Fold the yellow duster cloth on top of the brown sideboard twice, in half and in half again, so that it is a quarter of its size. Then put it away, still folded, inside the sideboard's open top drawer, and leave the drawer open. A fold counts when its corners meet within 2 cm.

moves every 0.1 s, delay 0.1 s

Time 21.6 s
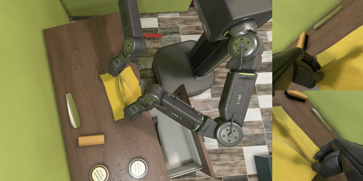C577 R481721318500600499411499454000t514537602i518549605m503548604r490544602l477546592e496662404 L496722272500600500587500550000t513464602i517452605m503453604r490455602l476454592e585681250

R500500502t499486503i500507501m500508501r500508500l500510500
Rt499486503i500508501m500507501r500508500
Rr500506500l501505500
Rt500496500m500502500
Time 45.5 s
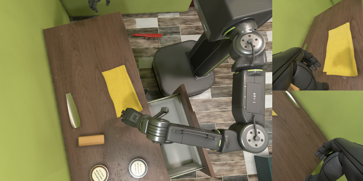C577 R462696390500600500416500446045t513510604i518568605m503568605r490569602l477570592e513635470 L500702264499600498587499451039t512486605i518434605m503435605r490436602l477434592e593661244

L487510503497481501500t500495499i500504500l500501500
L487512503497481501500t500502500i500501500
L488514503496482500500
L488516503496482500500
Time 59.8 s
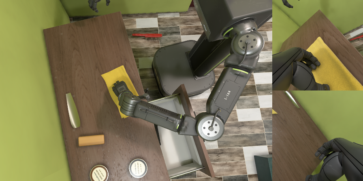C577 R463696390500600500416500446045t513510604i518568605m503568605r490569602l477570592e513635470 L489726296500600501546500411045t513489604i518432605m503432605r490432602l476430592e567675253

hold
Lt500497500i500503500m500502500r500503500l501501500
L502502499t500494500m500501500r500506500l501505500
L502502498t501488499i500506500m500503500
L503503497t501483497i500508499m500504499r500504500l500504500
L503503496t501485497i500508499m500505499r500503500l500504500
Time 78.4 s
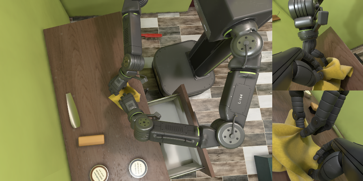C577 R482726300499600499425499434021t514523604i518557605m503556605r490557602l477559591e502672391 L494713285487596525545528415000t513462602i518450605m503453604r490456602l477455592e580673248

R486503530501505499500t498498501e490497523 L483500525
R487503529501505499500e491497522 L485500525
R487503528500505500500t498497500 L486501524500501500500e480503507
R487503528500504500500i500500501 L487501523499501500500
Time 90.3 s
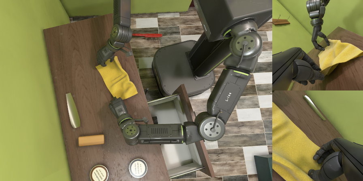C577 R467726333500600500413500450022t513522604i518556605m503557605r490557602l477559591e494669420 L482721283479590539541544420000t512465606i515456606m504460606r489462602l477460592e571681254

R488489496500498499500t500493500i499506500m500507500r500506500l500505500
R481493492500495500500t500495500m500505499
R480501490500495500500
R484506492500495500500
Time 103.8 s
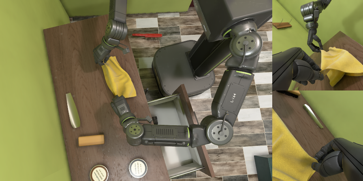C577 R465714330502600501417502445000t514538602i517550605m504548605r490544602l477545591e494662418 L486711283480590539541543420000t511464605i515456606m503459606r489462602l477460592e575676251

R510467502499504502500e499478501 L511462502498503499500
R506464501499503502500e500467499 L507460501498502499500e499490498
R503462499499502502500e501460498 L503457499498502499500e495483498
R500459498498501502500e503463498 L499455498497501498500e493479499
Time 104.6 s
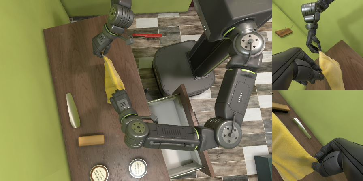C577 R468688329496600498413496450000t514538602i517550605m504548605r490544602l477545591e494642418 L488682282484593534539538416000t511464605i515456606m503459606r489462602l477460592e574663248

R490464494498500503500 L490463495498500499500e482480506
R487466494499500503500e503492495 L487465494e480475507
R487468493499500503500e504490490 L486467494498500500500e481469508
R491479495499500502500 L491477495e488475506
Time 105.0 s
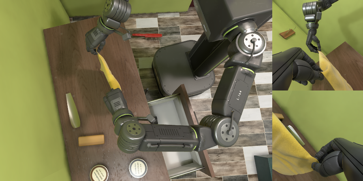C577 R464676326493600496414492450000t514538602i517550605m504548605r490544602l477545591e496634416 L485668280486594532539535415000t511464605i515456606m503459606r489462602l477460592e568656250

R496489498 L496488498e493487504
hold
hold
hold
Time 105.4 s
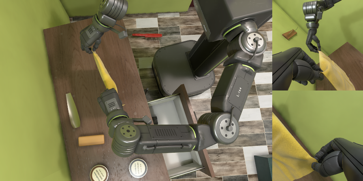C577 R461670324491600495414490450000t514538602i517550605m504548605r490544602l477545591e497632414 L482663278485594531539534415000t511464605i515456606m503459606r489462602l477460592e565650252

hold
hold
L502499502
hold
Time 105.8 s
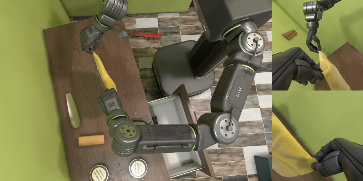C577 R461670325491599495414490450000t514538602i517550605m504548605r490544602l477545591e497632414 L482663278485594531539534415000t511464605i515456606m503459606r489462602l477460592e565650252

L502499502
hold
hold
hold
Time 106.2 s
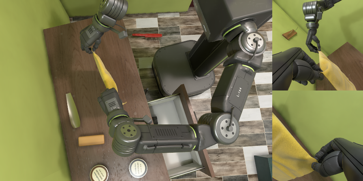C577 R461670325491599495414490450000t514538602i517550605m504548605r490544602l477545591e497632414 L482663278485594531539534415000t511464605i515456606m503459606r489462602l477460592e566650251

hold
hold
hold
hold
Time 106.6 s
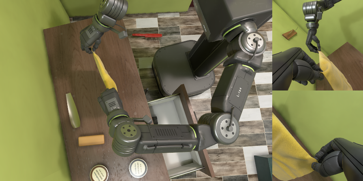C577 R461670324491599495414490450000t514538602i517550605m504548605r490544602l477545591e497632414 L482663278485594531539534415000t511464605i515456606m503459606r489462602l477460592e566650251

hold
hold
hold
hold
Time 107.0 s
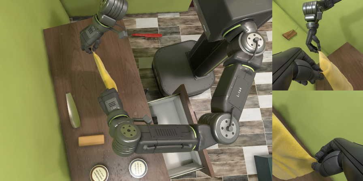C577 R461670324491599495414490450000t514538602i517550605m504548605r490544602l477545591e497632414 L482663278485594531539534415000t511464605i515456606m503459606r489462602l477460592e566650251

hold
hold
hold
hold
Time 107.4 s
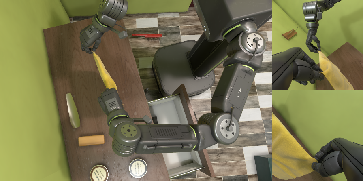C577 R461670324491599495414490450000t514538602i517550605m504548605r490544602l477545591e497632414 L482663278485594531539534415000t511464605i515456606m503459606r489462602l477460592e566650251

hold
hold
hold
hold
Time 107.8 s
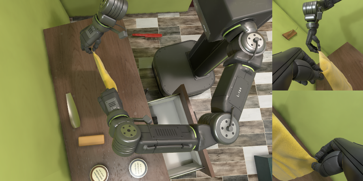C577 R461670324491599495414490450000t514538602i517550605m504548605r490544602l477545591e497632414 L482663278485594531539534415000t511464605i515456606m503459606r489462602l477460592e566650251

hold
hold
hold
hold
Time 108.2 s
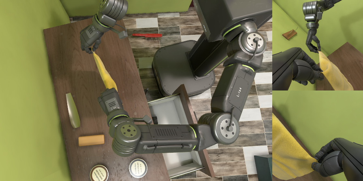C577 R461670324491599495414490450000t514538602i517550605m504548605r490544602l477545591e497632414 L482663278485594531539534415000t511464605i515456606m503459606r489462602l477460592e566650251

hold
hold
hold
hold
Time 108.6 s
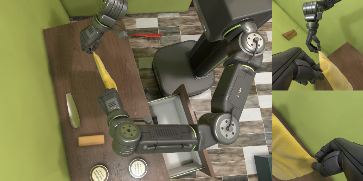C577 R461670324491599495414490450000t514538602i517550605m504548605r490544602l477545591e497632414 L482663278485594531539534415000t511464605i515456606m503459606r489462602l477460592e566650251

hold
hold
hold
hold
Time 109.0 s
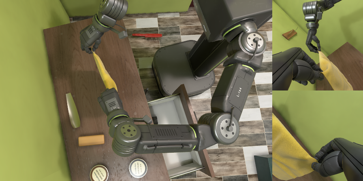C577 R461670324491599495414490450000t514538602i517550605m504548605r490544602l477545591e497632414 L482663278485594531539534415000t511464605i515456606m503459606r489462602l477460592e566650251

hold
hold
hold
hold
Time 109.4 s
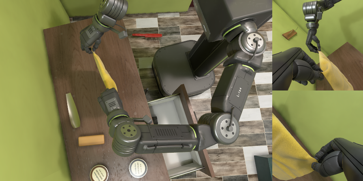C577 R461670324491599495414490450000t514538602i517550605m504548605r490544602l477545591e497632414 L482663278485594531539534415000t510464605i515456606m503459606r489462602l477460592e566650251

hold
hold
hold
hold
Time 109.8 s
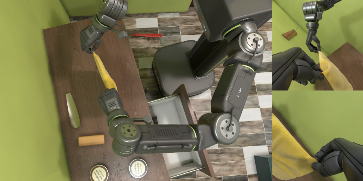C577 R461670324491599495414490450000t514538602i517550605m504548605r490544602l477545591e497632414 L482663278485594531539534415000t511464605i515456606m503459606r489462602l477460592e566650251

hold
R494501497 L494502496502500501500e492499504
R487504492 L487505491505500501500e486493507
R486510490 L485511490505500502500
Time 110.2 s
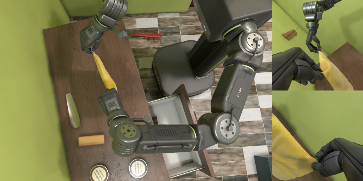C577 R460671324491599495414490450000t514538602i517550605m504548605r490544602l477545591e497633412 L481663277485593532539536415000t510464605i515456606m503459606r489462602l477460592e564649252

R490515493 L490516492504500502500
R500520499500500499500 L500520499
R509520505501500499500 L510520504
R518521509501500497500 L519520509
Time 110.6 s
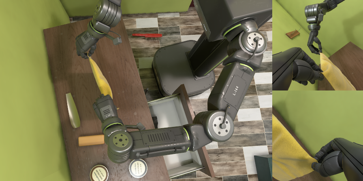C577 R457675321492600495414491450000t514538602i517550605m504548605r490544602l477545591e496635410 L477668275484592537538540417000t510464605i515456606m503459606r489462602l477460592e562651253

R525521512502500496500 L525520512
R529521514502500496500 L529521514
R530521515503500496500 L531521515e533507488
R531522515502500496500 L532523515e533505490
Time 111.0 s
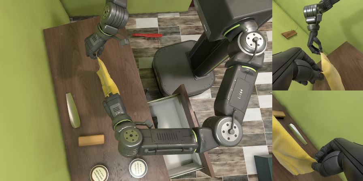C577 R466684325496600498413495450000t514538602i517550605m504548605r490544602l477545591e495638415 L486677279483592536538540417000t510464605i515456606m503459606r489462602l477460592e575655248

R531523515502500497500e500500509 L532524515501500500500
R530523514501500498500e501494506 L530524514
R527523513 L528524513
R525522512 L525523512
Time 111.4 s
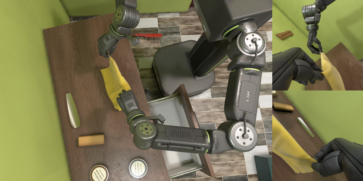C577 R475692329499600499413498450000t514538602i517550605m504548605r490544602l477545591e495638417 L496684283483591537538541417000t510464605i515456606m503459606r489462602l477460592e584657245

R523522512 L523523512
R522522511 L522522511
R520521510 L521521510
R514514507 L515514507
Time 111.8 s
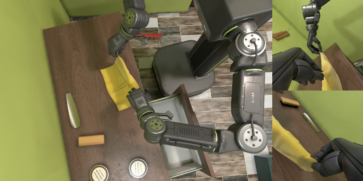C577 R485701334499600499413499450000t514538602i517550605m504548605r490544602l477545591e495640420 L505694287483591537538541417000t510464605i515456606m503459606r489462602l477460592e594659244

R507507504 L507507504
hold
R501500501500500499500
hold
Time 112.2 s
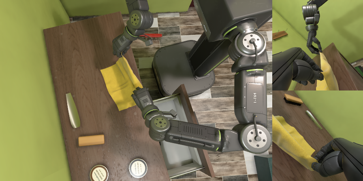C577 R487704335499600500413499450000t514538602i517550605m504548605r490544602l477545591e494641420 L508697288483591537538541417000t511464605i515456606m503459606r489462602l477460592e595659244

R501499501
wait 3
R500499502 L500499501
hold
hold
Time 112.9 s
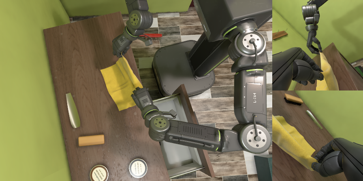C577 R487704335500600500413500450000t514538602i517550605m504548605r490544602l477545591e494641420 L508697288483591537538541417000t510464605i515456606m503459606r489462602l477460592e595659244

hold
hold
L501499501
hold
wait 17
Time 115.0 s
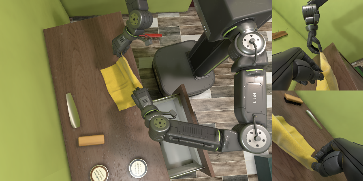C577 R487704335500600500413500450000t514538602i517550605m504548605r490544602l477545591e494641420 L508697288483591537538541417000t510464605i515456606m503459606r489462602l477460592e595659244

hold
hold
hold
hold
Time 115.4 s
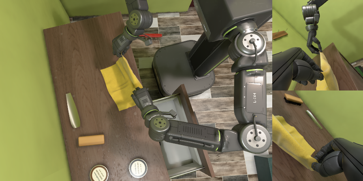C577 R487704335500600500413500450000t514538602i517550605m504548605r490544602l477545591e494641420 L508697288483591537538541417000t510464605i515456606m503459606r489462602l477460592e595659244

hold
hold
hold
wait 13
Rm500497499
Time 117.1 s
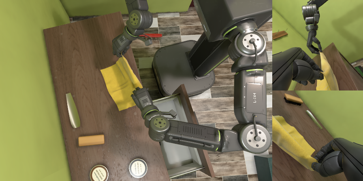C577 R487704335500600500413500450000t514538602i517550605m504548605r490544602l477545591e494641420 L508697288483591537538541417000t511463605i515455606m503459606r489462602l477460592e595659244

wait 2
R497505499501502501500 L494506498
R493511496501504501500e500501489 L487513494500499500500
R488516493501505500500e500503486 L481519491
R485517492e500506487 L478521490
R483518492 L476521490
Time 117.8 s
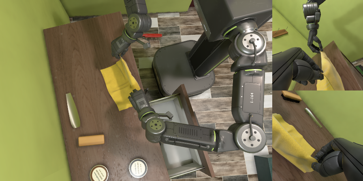C577 R485707333500600501412500453000t514538602i517550605m504548605r490544602l477545591e494642417 L504701286483591537539541418000t511463605i515455606m503459606r489462602l477460592e591660245

R483519492 L475521490
R483518492 L475521490
R484518493499500501500 L477521490
R485517494 L479520491
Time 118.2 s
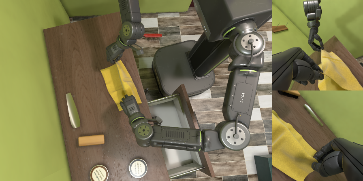C577 R478714330500600501411501454000t514538602i517550605m504548605r490544602l477545591e494647412 L494710282483591538539541418000t511463605i515455606m503459606r489462602l477460592e579666247

R487516494 L480519492
R489514495 L482519493
R490513496 L484518494
R492512497 L487516495
